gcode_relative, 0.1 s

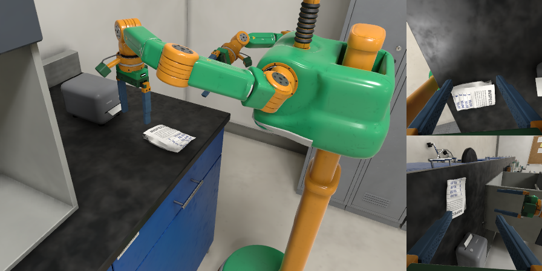R 343 -39 150, 19 89 -42, 11 41 91, 80. L 423 218 148, 1 0 -100, 98 -22 1, 80. Camera -62 835 610, 34 -75 -57, -90 -44 4

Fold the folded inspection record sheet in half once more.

M2
